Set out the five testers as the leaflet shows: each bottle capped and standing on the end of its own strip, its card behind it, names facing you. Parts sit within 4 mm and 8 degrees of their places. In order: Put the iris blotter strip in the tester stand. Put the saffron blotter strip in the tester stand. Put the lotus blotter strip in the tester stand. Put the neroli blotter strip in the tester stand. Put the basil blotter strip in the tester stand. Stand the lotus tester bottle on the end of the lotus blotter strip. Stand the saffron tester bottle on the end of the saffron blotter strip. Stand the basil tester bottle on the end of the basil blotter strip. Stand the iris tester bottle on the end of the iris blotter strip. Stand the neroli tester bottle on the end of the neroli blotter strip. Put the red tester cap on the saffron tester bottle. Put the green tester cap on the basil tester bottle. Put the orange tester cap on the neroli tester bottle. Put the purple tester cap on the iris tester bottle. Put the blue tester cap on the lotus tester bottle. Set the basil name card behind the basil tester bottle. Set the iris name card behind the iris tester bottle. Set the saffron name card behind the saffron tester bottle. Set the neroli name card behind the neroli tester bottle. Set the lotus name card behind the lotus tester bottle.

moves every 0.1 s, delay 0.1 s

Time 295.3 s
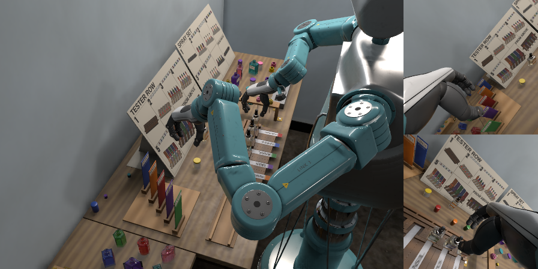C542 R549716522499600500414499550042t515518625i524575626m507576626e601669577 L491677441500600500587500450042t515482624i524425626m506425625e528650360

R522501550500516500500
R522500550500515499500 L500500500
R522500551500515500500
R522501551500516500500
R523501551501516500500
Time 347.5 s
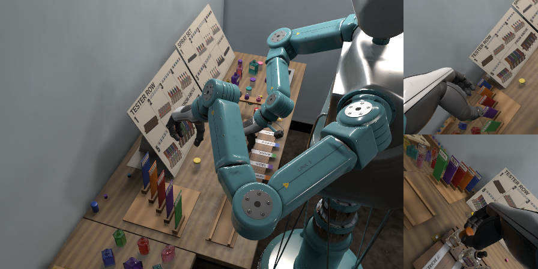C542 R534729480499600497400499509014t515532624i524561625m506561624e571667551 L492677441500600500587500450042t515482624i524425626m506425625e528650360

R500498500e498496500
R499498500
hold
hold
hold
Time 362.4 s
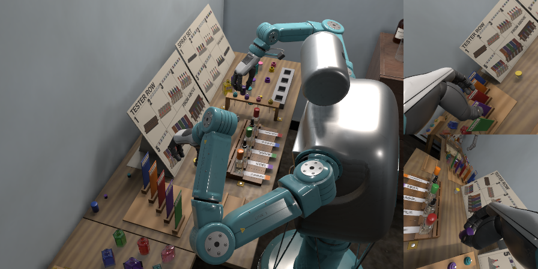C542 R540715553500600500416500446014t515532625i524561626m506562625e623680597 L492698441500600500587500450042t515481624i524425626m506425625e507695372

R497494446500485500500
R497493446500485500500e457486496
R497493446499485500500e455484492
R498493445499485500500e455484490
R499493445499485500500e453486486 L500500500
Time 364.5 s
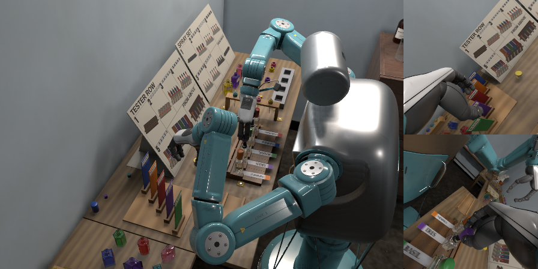C542 R538722495500600500465500406014t515532624i524561625m506562625e573673584 L492698441500600500587500450042t515481624i524425626m506425625e508695372

hold
hold
R499500500
hold
hold
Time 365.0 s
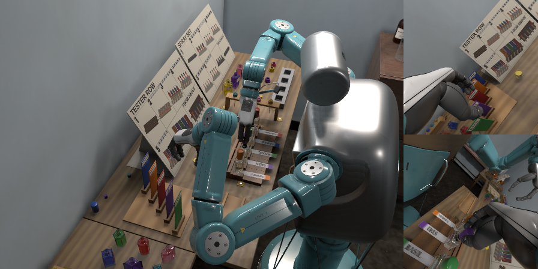C542 R538723495500600500465500406014t515532624i524561625m506562625e573674584 L492698441500600500587500450042t515481624i524425626m506425625e508695372

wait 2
R500505499
R501510499
R501511499
R500509500
R500508500e500501500
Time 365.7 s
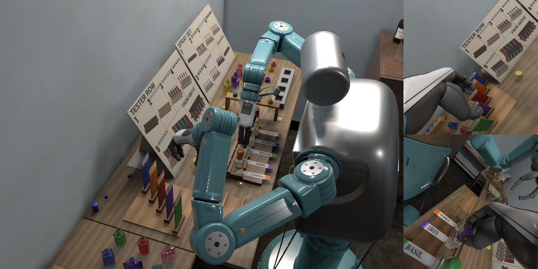C542 R539727494500600500465500406014t515532624i524561625m506562625e572676584 L492698441500600500587500450042t515481624i524425626m506425625e508695372

R500508501
R500505500
R500502500
R500499501
R499497501
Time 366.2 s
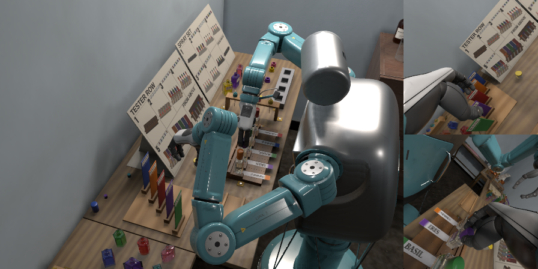C542 R538729494500600500465500406014t515532624i524560625m506562625e572676584 L492698441500600500587500450042t515481624i524425626m506425625e508695372

hold
R500498500
hold
hold
R500499500
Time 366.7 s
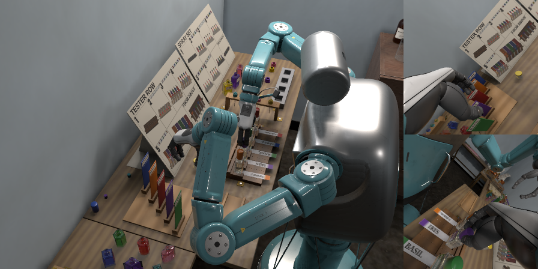C542 R538728495500600500465500406014t515532624i524560625m506562625e573676584 L492698441500600500587500450042t515481624i524425626m506425625e508695372

hold
hold
hold
R500501500
R500503500
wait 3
Rt500505499i499497499m500497499 L486506501498505502500t500498500i500502500m500501500e503500493
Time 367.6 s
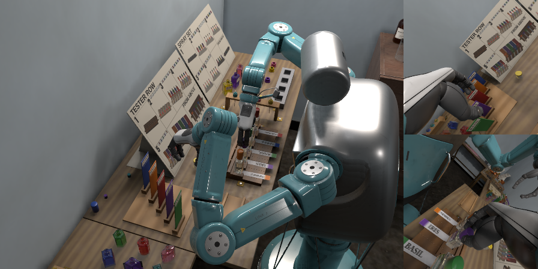C542 R538729495500600500465500406014t515532624i524560625m506562625e572676584 L492698441500600500587500450042t515481624i524425626m506425625e508695372

Rt500501500i500499500m500499500 L470513501497510505500t500491499i500505499m500504499e507502488
Rt500499500i500501500m500501500 L459517500497513506500t500498500i500502500m500501500e508507488
R500497500t500499500i500502500m500502500 L455519499497515507500t500492499i500504499m500504499
R500485500500501500500t500498500i500503500m500503500 L453521499496516508500t500502500i500499500m500500501
R500472501500503500500t500498500i500503500m500503500 L452523499496516508500e501515503
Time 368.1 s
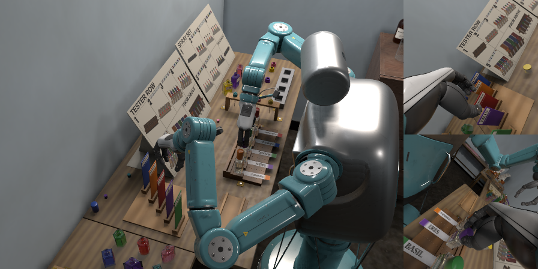C542 R538727495500600500465500406018t515530625i524562626m506564626e573675584 L474705441491599495574504433031t515475624i524429625m506428625e511698368

R500466508500510500500t500492500i500509500m500508500 L452524499496516508500t500504501
R501468518500516500500i500509500e524479510 L452524499496516508500
R503477531500518500500 L452523499496516508500
R504485542500518500500 L452524499496516508500
R503490548500519500500 L451525499496516508500
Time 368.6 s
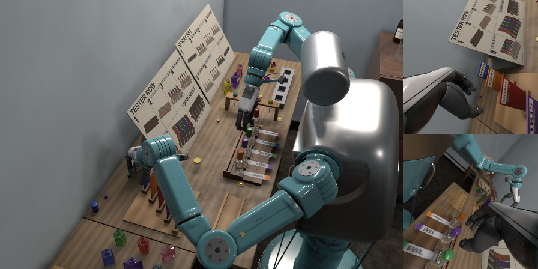C542 R539713504500600500444500417035t514522625i524572626m506572626e587668590 L448717440476597493551506414036t515479625i524427625m506427626e509703373

R503491549500519500500 L451523499496516508500
R505492548500519499500 L451521499496516509500
R505492548500519499500 L452521499496516509500
R504492548501519500500 L457526499495516508500
R504492548501519500500 L465531499495516508500
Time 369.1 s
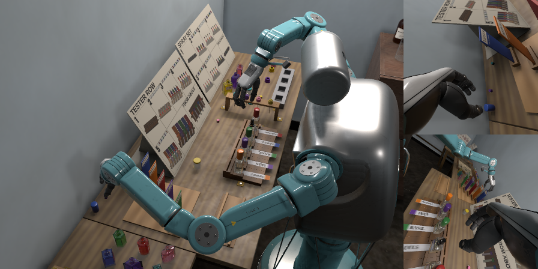C542 R541708528500600499421499439035t514522625i524573626m506572626e607672596 L424728439463593494526505404036t515479625i524427625m506427626e504704385

R505492548501519500500 L479533500496513507500
R505492549500519500500 L491529500498509505500
R505491549500518500500 L497519500499505503500
R505491549501518500500
R505492548501519500500 L500501501
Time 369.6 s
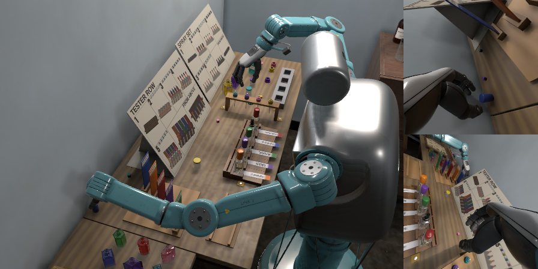C542 R543704554499600499405499469035t514522625i524573626m506572626e625678596 L414742439454589498506500400036t515479625i524427625m506427626e501704396

R505492548501519499500
R504492548501519499500
R503492548501519500500 L500501500
R503493546500517500500
R503493540500515500500
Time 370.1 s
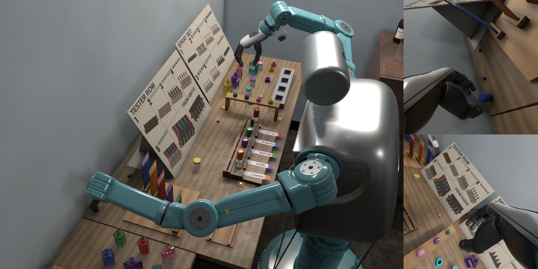C542 R545700579500600500400500504035t514522625i524573626m506572626e633680595 L414743439453588498505500400036t515479625i524427625m506427626e501705396

R502496524501509500500
R501499508
hold
hold
L500509500
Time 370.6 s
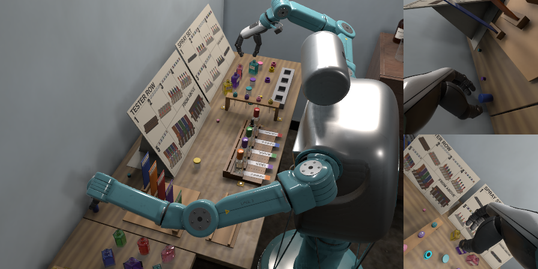C542 R546698590500600500402500518035t514522625i524573626m506572626e634681595 L414743439453588498505500400036t515479625i524427625m506427626e501705396

L501517500
L501518500
L500513500
L500507500
hold
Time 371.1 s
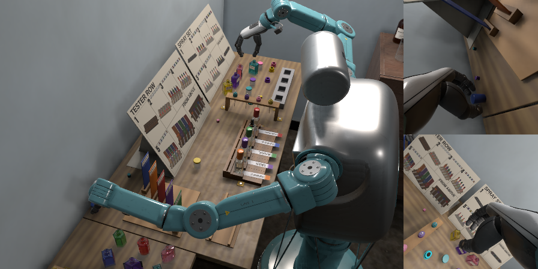C542 R546698590500600500402500518035t514522625i524573626m506572626e634681595 L414750439453588498505501400036t515479625i524427625m506427626e502708397

hold
Lt500496500i500502501m500504500
Lt500494500i500504501m500506500
Lt500494500i500505500m500506500
Lt500495500i500507500m500506500
Lt500495500i500507500m500506500
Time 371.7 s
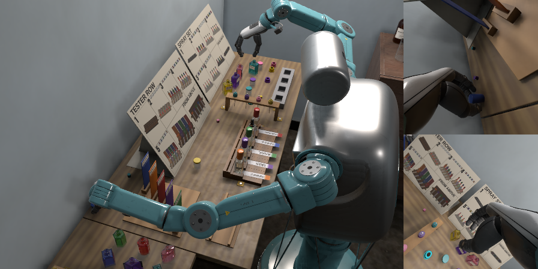C542 R546698590500600500402500517035t514522625i524573626m506572626e634681595 L414750439453588498505500400027t515474625i524431626m506432626e502708397

Lt500495500i500506500m500506500
Lt500496500i500507500m500506500
Lt500499499i500503499m500502499
Lt500494498i500503498m500502498
Lt501489497i499504498m500503498
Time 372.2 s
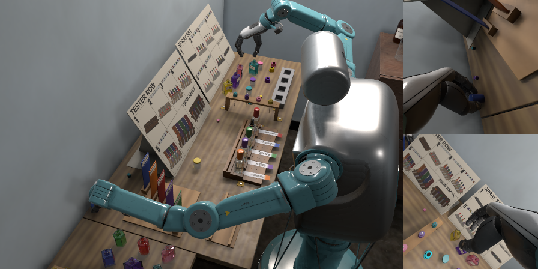C542 R546698590500600500402500517035t514522625i524573626m506572626e634681595 L414750439453588498505500400017t515471625i524439626m506439626e502708397

Lt501487497i499505499m500504498
Lt501489497i499505499m500505498
Li499506498
hold
hold
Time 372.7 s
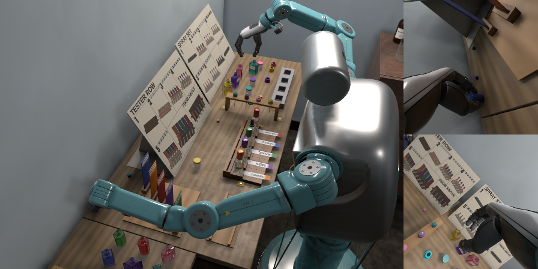C542 R546698590500600500402500517035t514522625i524573626m506572626e634681595 L414750439453588498505500400015t516469624i524438626m506439625e502708397

L499483500500501500500
L499464499500502500500
L500450499500502500500
L501447500500503500500
L502445502500503500500
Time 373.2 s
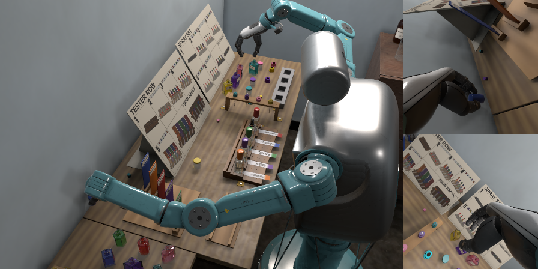C542 R546698590500600500402500517035t514522625i524573626m506572626e634681595 L414734439453588499503500400015t516469624i524438625m506439625e500700396

L506445504500503500500
L515449509500504500500
L523456514500505500500
L533469519500504499500e502498486
L541480524500504499500
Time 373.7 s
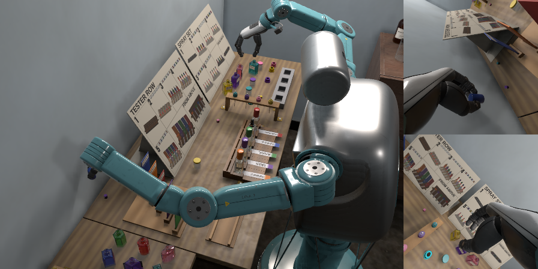C542 R546698590500600500402500517035t514522625i524573626m506572626e634681595 L421708443453588502495500400015t516469624i524438625m506439625e499692393

L546491526500504499500
L548497527500504500500
L548501529500504500500
L547502530501504499500
L547501530501504499500
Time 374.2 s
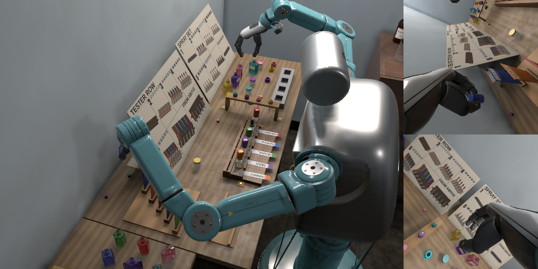C542 R546698590500600500402500517035t514522625i524573626m506572626e634681595 L446704458453588505489499401015t516469624i524439625m506439625e502698387

L547499530501503499500
L548498529500503499500
L548499529500504499500
L547500528500504499500
L547501528500504499500
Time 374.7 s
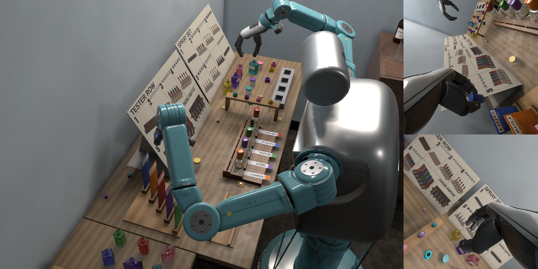C542 R546698590500600500402500517035t514522625i524573626m506572626e634681595 L468704472453588507484500401015t516469624i524439625m506439625e501700391

L547500528500504499500
L547499529501504499500
L547500529500503500500
L548501529500503500500
L548500529500504499500
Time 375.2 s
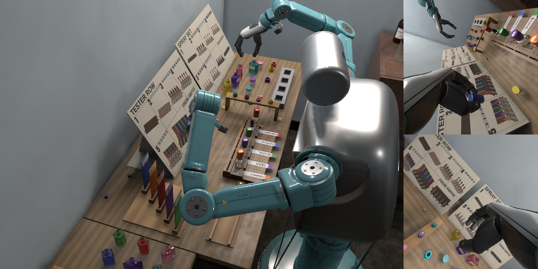C542 R546698590500600500402500517035t514522625i524573626m506572626e634681595 L493704488455588510478500403015t516468624i524439625m506439625e499701403

L548500530500504499500
L548500530500503500500
L546500527501503500500
L529500517
L511500506
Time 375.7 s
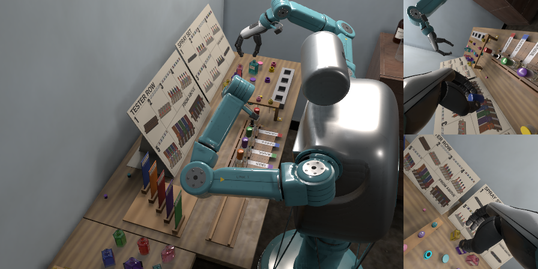C542 R546698590500600500402500517035t514522625i524573626m506572626e634681595 L518704504455589513472500404015t516468624i524439625m506439625e500698423

hold
L499500499500501500500
hold
hold
hold
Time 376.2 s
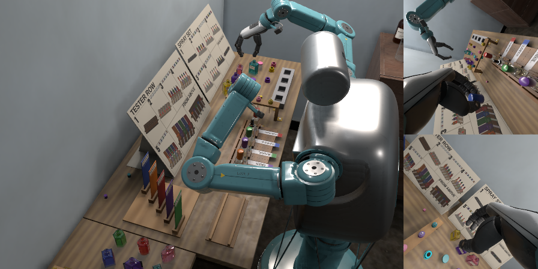C542 R546698590500600500402500517035t514522625i524573626m506572626e634681595 L521704505456589514471501404015t516468624i524439625m506439625e500698426

R500498499 Le500497498
R500496499 L500501501
R500493499e501493500 Le502496496
R500491499e502490499 Le504496494
R501488499e502487499 Le505495493
R501487500e501487499 Le506496492
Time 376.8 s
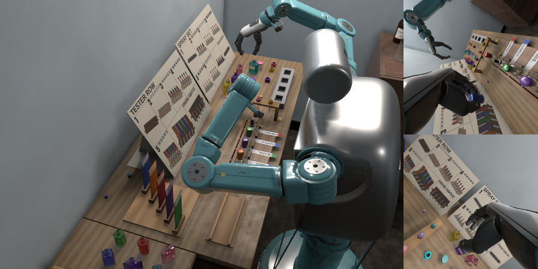C542 R546695590499600500402499517035t514522625i524573626m506572626e634678595 L521704505456589514471501404015t516468624i524439625m506439625e501696424

R500484501e501485499 Le507494491
R500483500e500483499 Le508493490
R500481499e501482499 L500501499e509492490
R500480500e501481499 Le509492490
R499479500e500481499 Le509491490
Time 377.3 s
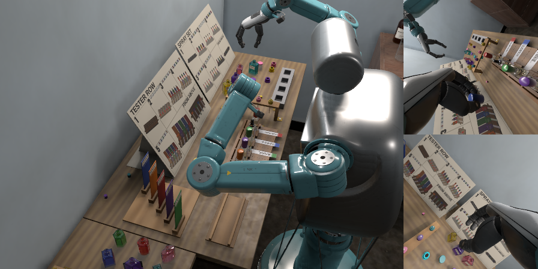C542 R546686590500600500402500517035t514522625i524573626m506572626e635669594 L521704505456589514471501404015t516468624i524439625m506439625e505693420

R499478500e499481499 Le509490491
R500478500e499482499 Le509490491
R500478500e499483499 Le509490492
R500479500e498483499 Le509490492
R500479500e498483499 Le509490492
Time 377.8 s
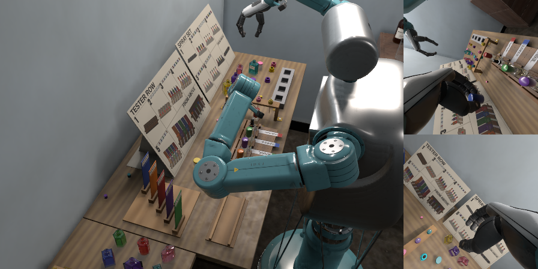C542 R546674590499600500402499517035t514522625i524573626m506572626e634659594 L521704505456589514471500404015t516468624i524439625m506439625e510687415

R500480500e499483499 Le509489493
R500481500e499483499 Le509489493
R499482500e499484499 Le509488494
R499484501e500484499 L500500500e509488494
R500487500e501485499 L500499500e508489494
